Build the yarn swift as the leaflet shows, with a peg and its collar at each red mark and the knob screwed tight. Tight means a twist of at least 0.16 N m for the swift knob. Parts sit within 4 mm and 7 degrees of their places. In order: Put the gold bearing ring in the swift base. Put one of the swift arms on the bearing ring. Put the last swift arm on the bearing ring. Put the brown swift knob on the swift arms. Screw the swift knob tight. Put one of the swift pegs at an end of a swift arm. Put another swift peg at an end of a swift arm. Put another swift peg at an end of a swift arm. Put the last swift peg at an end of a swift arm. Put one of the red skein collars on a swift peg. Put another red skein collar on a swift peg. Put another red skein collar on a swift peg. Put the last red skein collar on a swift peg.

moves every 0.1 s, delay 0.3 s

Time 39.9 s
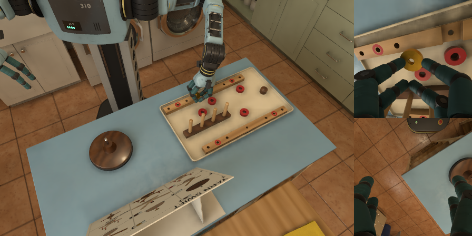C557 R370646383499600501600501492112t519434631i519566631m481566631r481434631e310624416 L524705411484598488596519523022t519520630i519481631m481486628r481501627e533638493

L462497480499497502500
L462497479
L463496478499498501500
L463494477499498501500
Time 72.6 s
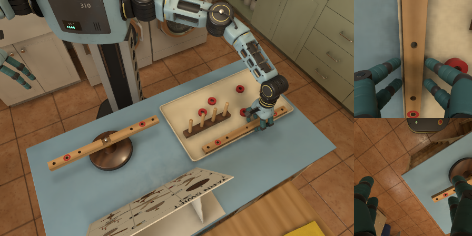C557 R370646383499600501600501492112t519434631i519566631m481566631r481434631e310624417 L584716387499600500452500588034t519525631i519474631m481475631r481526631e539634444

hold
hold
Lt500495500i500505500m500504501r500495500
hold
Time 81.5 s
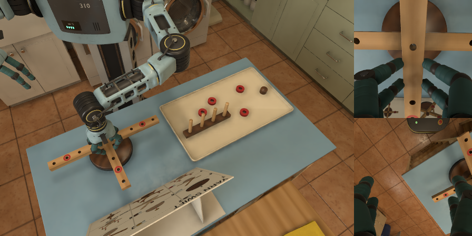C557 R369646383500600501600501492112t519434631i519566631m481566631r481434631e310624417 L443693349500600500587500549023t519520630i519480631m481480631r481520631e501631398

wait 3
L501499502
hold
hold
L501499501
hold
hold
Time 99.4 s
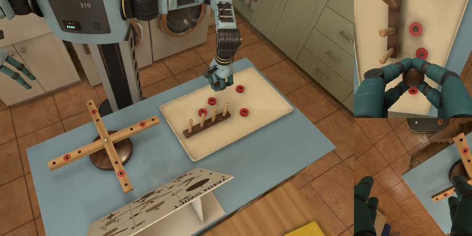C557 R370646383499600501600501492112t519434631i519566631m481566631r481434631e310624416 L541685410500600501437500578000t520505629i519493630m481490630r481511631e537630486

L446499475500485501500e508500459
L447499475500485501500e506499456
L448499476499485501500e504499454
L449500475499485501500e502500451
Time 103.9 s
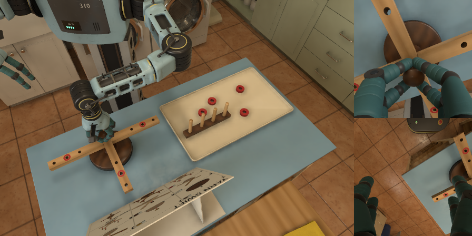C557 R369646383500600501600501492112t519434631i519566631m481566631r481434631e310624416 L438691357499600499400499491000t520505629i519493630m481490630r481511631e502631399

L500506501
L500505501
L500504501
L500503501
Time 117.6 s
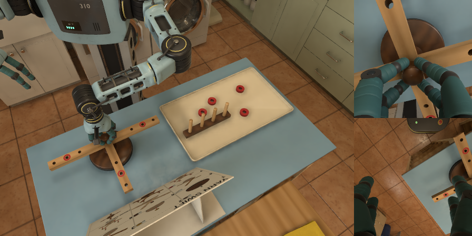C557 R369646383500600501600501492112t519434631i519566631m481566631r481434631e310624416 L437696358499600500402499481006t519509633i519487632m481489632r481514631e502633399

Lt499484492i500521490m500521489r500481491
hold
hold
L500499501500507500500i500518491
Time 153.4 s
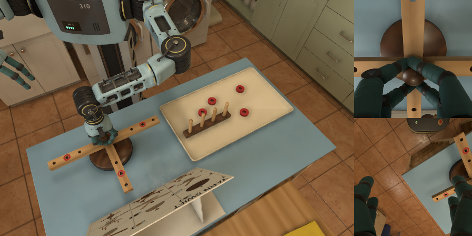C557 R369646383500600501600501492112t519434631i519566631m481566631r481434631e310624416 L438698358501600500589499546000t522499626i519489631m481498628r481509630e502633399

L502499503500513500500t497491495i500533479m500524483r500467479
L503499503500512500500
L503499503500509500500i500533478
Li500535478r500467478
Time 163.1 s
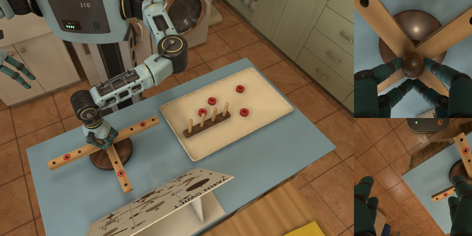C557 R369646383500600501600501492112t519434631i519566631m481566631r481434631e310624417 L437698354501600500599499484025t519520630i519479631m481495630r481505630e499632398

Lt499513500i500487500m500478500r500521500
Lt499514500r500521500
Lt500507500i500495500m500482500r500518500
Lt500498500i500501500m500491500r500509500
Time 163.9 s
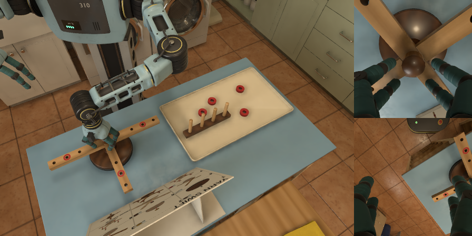C557 R369646383500600501600501492112t519434631i519566631m481566631r481434631e310624417 L437697354501600500599499484047t519532631i519469631m481471631r481529631e499632398

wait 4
L501500501
hold
hold
L500496501
L500491501
L500484501
L500479501500499500500
L504479502500497500500
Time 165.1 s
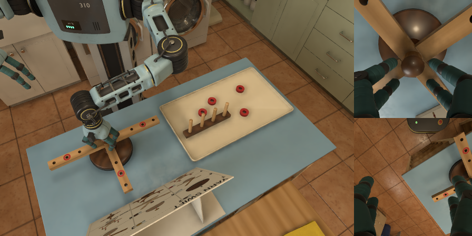C557 R369646383500600501600501492112t519434631i519566631m481566631r481434631e310624417 L437697354501600500599499484045t519531631i519470631m481471631r481530631e499632398

L510481505500493500500
L519485509500488500500
L527489512500483500500
L533493514500480500500
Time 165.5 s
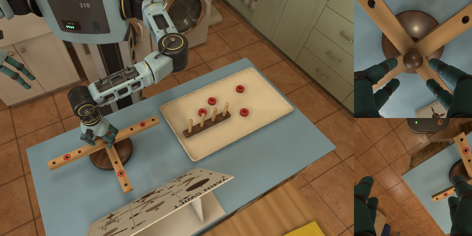C557 R369646383500600501600501492112t519434631i519566631m481566631r481434631e310624417 L438691354501600500599499486045t519531631i519470631m481471631r481530631e501630398

L536495515500478500500t500496500i500505500m500505500r500496500
L537495516500477500500e529497520
L537495516501477500500t500496500r500496500e530496522
L536496516501477500500t500496500i500505500m500505500r500496500
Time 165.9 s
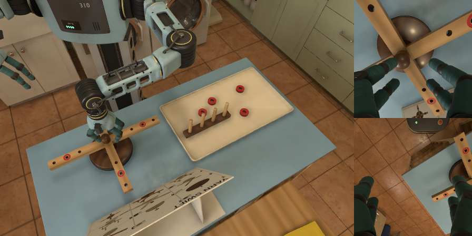C557 R369646383500600501600500492112t519434631i519566631m481566631r481434631e310624417 L445688357500600500600500501045t519531631i519470631m481470631r481530631e507629402

L536496516501477500500t500496500i500505500m500504500r500496500
L536497516501477500500t500496500r500496500
L536497516501477500500t500499500i500503499m500503499
L535497516500477499500t500492498i500513496m500514496r500487496
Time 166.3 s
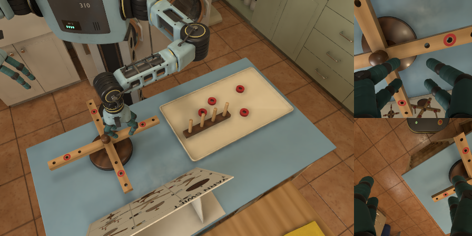C557 R369646383500600501600500492112t519434631i519566631m481566631r481434631e310624417 L456687361500600500596500526036t519526631i519474631m481475631r481526631e517628409

L534497516500477499500t500498500i500505499m500505499r500496499
L534496515500477499500t500492498i500512497m500511497r500489497
L535496515501477500500t500502501i500494502m500493502r500505502
L536496515501477500500
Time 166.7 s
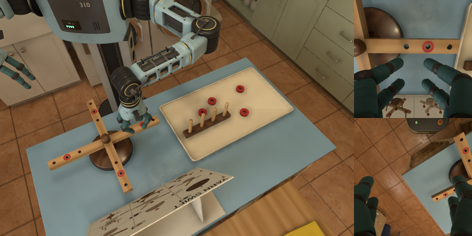C557 R369646383500600501600501492112t519434631i519566631m481566631r481434631e310624417 L469686367500600500585500553021t519520630i519483629m481484629r481518630e527628419

L536496515501477500500
L536495515500478500500t500502501
L535495516500478500500
L536496516500477500500
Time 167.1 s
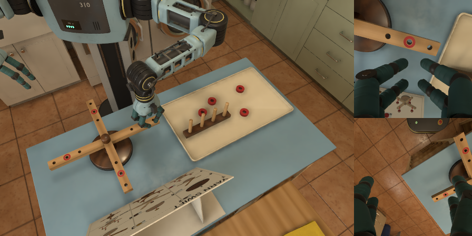C557 R369646383500600501600501492112t519434631i519566631m481566631r481434631e310624417 L480685371500600500569500573022t519520630i519481630m481481630r481519630e533628429

L536497516501477499500
L536498516501477499500
L537498516500477499500
L538500516500477500500
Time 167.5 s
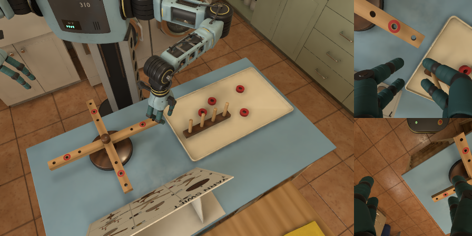C557 R370646383500600501600501492112t519434631i519566631m481566631r481434631e310624417 L492683376499600500549500587026t519521631i519479631m481479631r481521631e538629439

L540501517500477500500
L540502517500477500500e505504530
L539503517500477499500e503504529
L538502517500477499500e502505527
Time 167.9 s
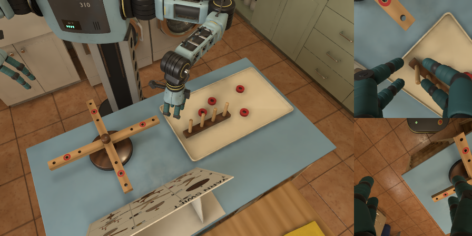C557 R370646383500600501600501492112t519434631i519566631m481566631r481434631e310624417 L504683380499600500525500597026t519521631i519479631m481479631r481521631e541629450

L538501517500477499500e502503526
Re500501499 L539501517500477500500e500504525
L539501517500477500500
L539501517500477500500
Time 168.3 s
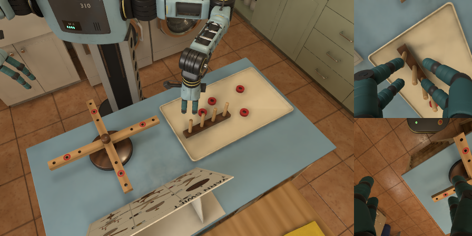C557 R370646383499600501600501492112t519434631i519566631m481566631r481434631e310624416 L517684385499600500500500600026t519521631i519479631m481479631r481521631e542630459

L539502517501478500500
L539502517501477499500
L538502517500477499500
L538502518500477499500
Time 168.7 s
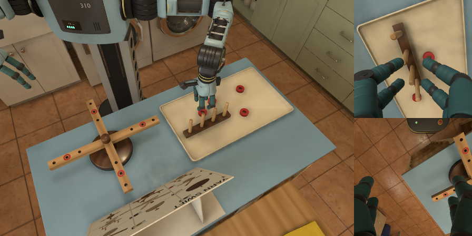C557 R370646383500600501600501492112t519434631i519566631m481566631r481434631e310624416 L528685390499600500477500597026t519521631i519479631m481479631r481521631e541631466

L538502518500478499500
L536503518500479500500
L534505516500481500500
L528508513500486499500
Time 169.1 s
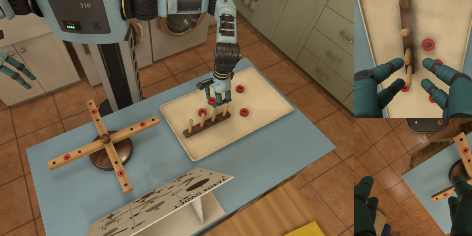C557 R370646383499600501600501492112t519434631i519566631m481566631r481434631e310624416 L540686395499600500453499589026t519521631i519479631m481479631r481521631e541631472

L522510510500491499500
L514511507e499504502
L508509506
L504506504
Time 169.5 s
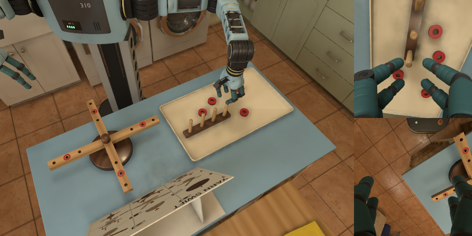C557 R370646383499600501600501492112t519434631i519566631m481566631r481434631e310624416 L552687400499600500436499577026t519521631i519479631m481479631r481521631e540631475

hold
hold
hold
hold
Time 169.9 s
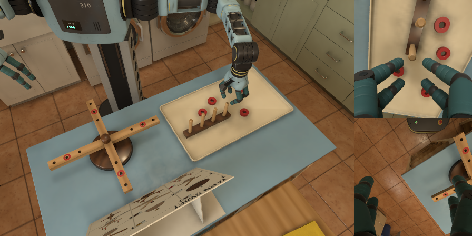C557 R370646383499600501600501492112t519434631i519566631m481566631r481434631e310624416 L556691401499600500433499574026t519521631i519479631m481479631r481521631e540632476

hold
hold
L498499501
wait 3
L499502501
L499506501
L499513500
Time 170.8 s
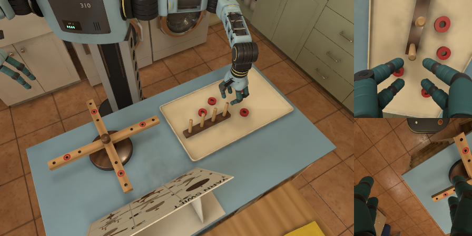C557 R370646383499600501600501492112t519434631i519566631m481566631r481434631e310624416 L556691401499600500433499574026t519521631i519479631m481479631r481521631e540632477

L500518500
L500523500
L500525500
L500526500
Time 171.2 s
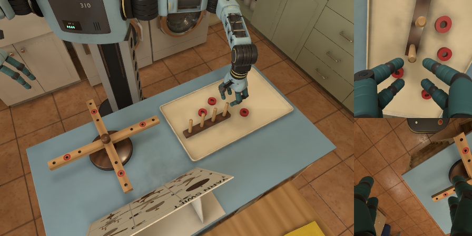C557 R370646383499600501600501492112t519434631i519566631m481566631r481434631e310624416 L556694401499600500433499574026t519521631i519479631m481479631r481521631e540632476

L500525501
L500520501
L499515501
hold
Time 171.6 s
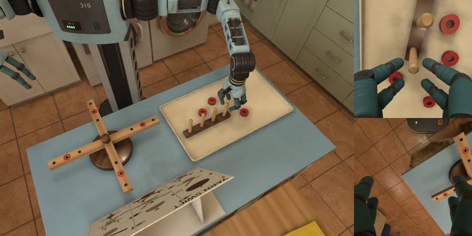C557 R370646383499600501600501492112t519434631i519566631m481566631r481434631e310624416 L556703401499600501433499574026t519521631i519479631m481479631r481521631e540632474

hold
hold
hold
Lt500495500i500504500m500505500r500496500
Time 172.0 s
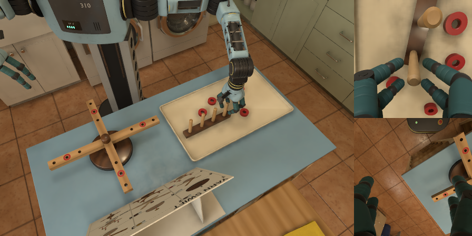C557 R370646383499600501600501492112t519434631i519566631m481566631r481434631e310624416 L556707401499600500433499574026t519521631i519479631m481479631r481521631e540631474

hold
Lt500495500i500505500r500496500
Lt500495500i500504500m500505500r500496500
Lt500495500i500504500m500505500r500496500
Lt500495500i500504500r500496500
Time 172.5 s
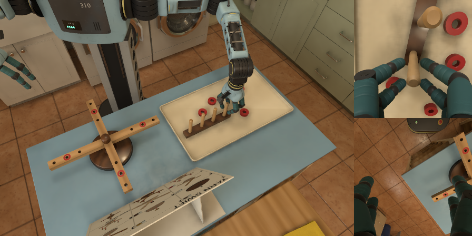C557 R370646383499600501600501492112t519434631i519566631m481566631r481434631e310624416 L556707401499600500433499574018t519517631i519482631m481483631r481518631e540631474

Lt500495500i500504500m500505500r500496500
Lt500500499i500499500m500505500r500496500
Lt500501500r500496500
Lm500505500r500496500
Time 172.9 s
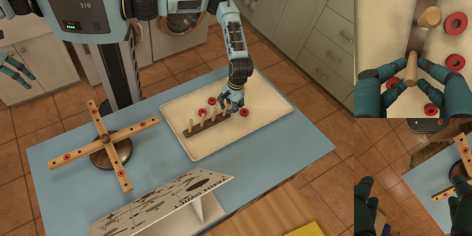C557 R370646383499600501600501492112t519434631i519566631m481566631r481434631e310624416 L556707401499600500433499574011t519512632i519485631m481488631r481513631e540631474

Li500501500m500505500r500496500
Lr500496500
Lt500498500i500501500m500501500r500499500
Lt500489496i500514495m500512494r500487494
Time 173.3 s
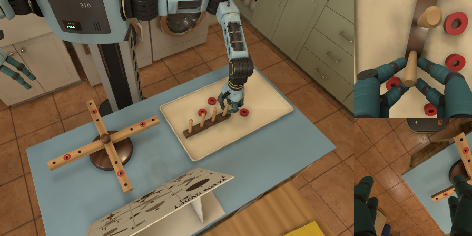C557 R370646383499600501600501492112t519434631i519566631m481566631r481434631e310624416 L556707401499600500433499574013t519513631i519484631m481493631r481509631e540631474

Lt500481491i500527487m500524485r500476486
Lt500477487i500534479m500531477r500469478
Lm500530478r500470479
hold
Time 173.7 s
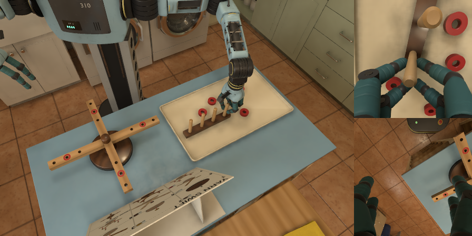C557 R370646383499600501600501492112t519434631i519566631m481566631r481434631e310624416 L556707401499600500433499574008t519510631i519486631m481495630r481506630e540631474

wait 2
L499498501
L499496501
L499494501
L499491500
L499489500
L499488501
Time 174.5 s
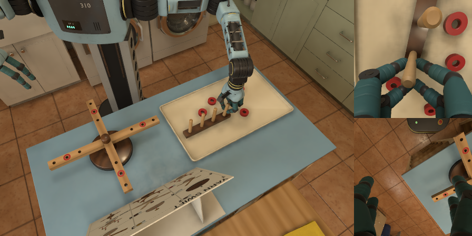C557 R370646383499600501600501492112t519434631i519566631m481566631r481434631e310624416 L556707401499600500433499574007t519510630i519486631m481496630r481506630e540631474

L499488501
L499488501
L499490501
L499492501
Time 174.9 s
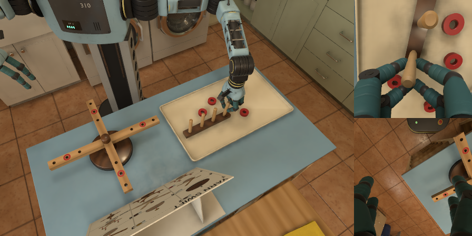C557 R370646383499600501600501492112t519434631i519566631m481566631r481434631e310624416 L556703401499600500433500574007t519510630i519486631m481496630r481506630e540631475

hold
hold
hold
hold
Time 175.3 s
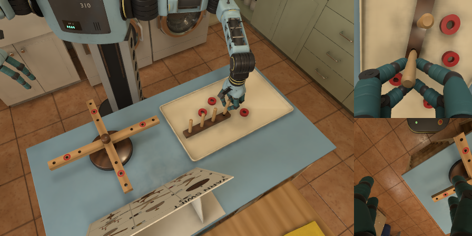C557 R370646383499600501600501492112t519434631i519566631m481566631r481434631e310624416 L556701401499600500433500574007t519510630i519486631m481496630r481506630e540631475

L499495501t500480489i500534479
L499490502
L499483503499500499500e498503507
L498476504498500499500
L497468504498500498500
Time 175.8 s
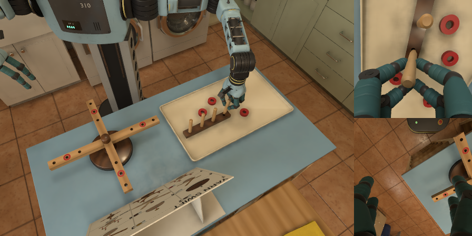C557 R370646383499600501600501492112t519434631i519566631m481566631r481434631e310624416 L556700401499600500433499574007t519510630i519486631m481496630r481506630e540631475

L497463505498500498500
L494461503498500498500
L490462501498500498500
L481467496498500498500
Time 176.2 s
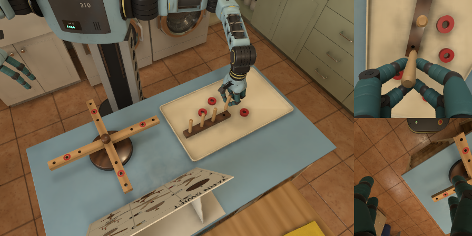C557 R370646383499600501600501492112t519434631i519566631m481566631r481434631e310624416 L556694402500600499433501574007t519510630i519486631m481496630r481506630e540632478

L472472491
L462479485
L455484481e505500480
L449489479e505500477
